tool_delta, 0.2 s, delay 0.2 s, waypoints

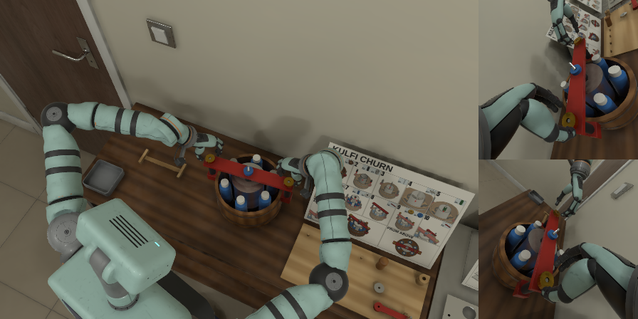R 107 1125 589, 0 100 0, -74 0 67, 40, tips 12 13 104, 18 66 105, 3 66 105. L -132 1124 672, 0 100 0, -93 -1 -37, 40, tips 13 -13 105, 18 -65 106, 4 -65 105. Base. Camera 1352, -3 86 50, 100 4 0

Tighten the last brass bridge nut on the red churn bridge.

R500499499500499500501t499500500i500500500m501500500 L500500500501500500501t500500500i500500500m500500500 B500500499
